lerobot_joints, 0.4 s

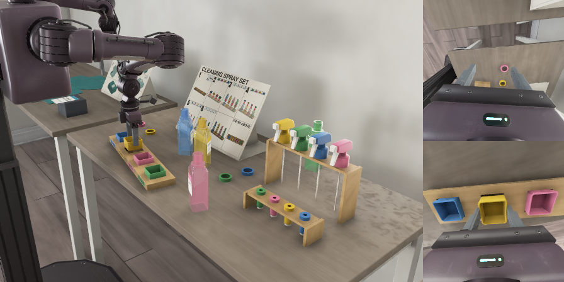R joints 83 18 -109 107 -71 -12 8, 359 -28 64, 0 0 -100, -18 -98 0, 57. L joints 123 59 -126 100 -80 14 27, 477 346 236, 0 0 -100, 98 -17 0, 80. Torso joints 781. Base. Camera -292 -1341 679, 57 72 -40, 79 -62 0
{"right_j1.pos": 83.2, "right_j2.pos": 18.3, "right_j3.pos": -108.9, "right_j4.pos": 106.6, "right_j5.pos": -71.2, "right_j6.pos": -12.4, "right_j7.pos": 7.7, "right_grip.pos": 52, "left_j1.pos": 122.6, "left_j2.pos": 59.3, "left_j3.pos": -125.7, "left_j4.pos": 100.2, "left_j5.pos": -80.0, "left_j6.pos": 14.3, "left_j7.pos": 27.2, "left_grip.pos": 73, "t1.pos": 780.6, "forward.pos": 0.0, "left.pos": 0.0, "turn_left.pos": 0.0}

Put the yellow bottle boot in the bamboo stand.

{"right_j1.pos": 82.4, "right_j2.pos": 18.0, "right_j3.pos": -109.4, "right_j4.pos": 105.6, "right_j5.pos": -70.5, "right_j6.pos": -13.0, "right_j7.pos": 6.9, "right_grip.pos": 47, "left_j1.pos": 122.6, "left_j2.pos": 59.3, "left_j3.pos": -125.7, "left_j4.pos": 100.2, "left_j5.pos": -80.0, "left_j6.pos": 14.3, "left_j7.pos": 27.2, "left_grip.pos": 73, "t1.pos": 780.6, "forward.pos": 0.0, "left.pos": 0.0, "turn_left.pos": 0.0}
